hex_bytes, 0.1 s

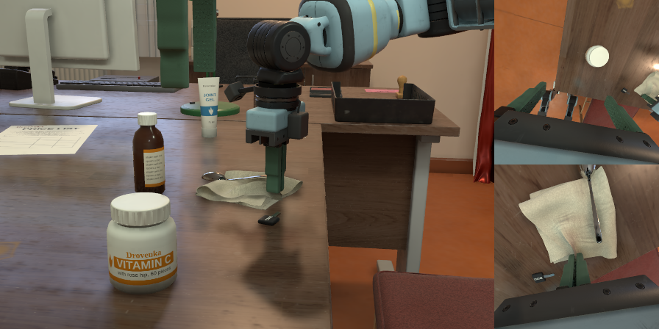R 45 256 827, 0 100 1, 46 -1 89, 2. L -47 46 491, 0 100 0, 11 0 99, 110. Camera 283, 0 26 96, 100 -1 0

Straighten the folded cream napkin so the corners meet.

80F7F67F38CC803807F3B800800800800800800000
